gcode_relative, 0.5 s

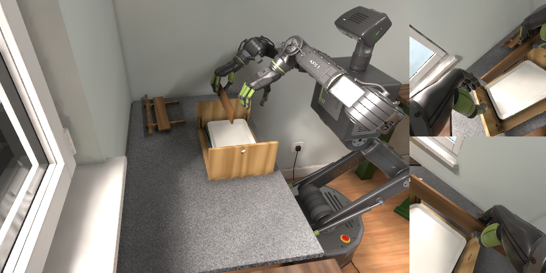R 531 -116 210, 21 15 -97, 96 14 23, 2, tips 17 42 122, 21 59 125, 4 58 124, -13 57 121, -27 57 109. L 461 99 273, 4 0 -100, -100 5 -4, 44, tips 15 -17 124, 21 -76 125, 4 -76 125, -13 -77 122, -27 -79 109. Base. Camera 763 934 763, -12 -80 -59, -99 16 -1

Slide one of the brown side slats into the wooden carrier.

T1 G91 G1 X-78.2 Y47.8 Z-11.0 A-0.8 B0.0 C2.4 S0.0
T2 G91 G1 X-35.2 Y-19.5 Z-12.9 A0.4 B1.7 C2.4 S44.1
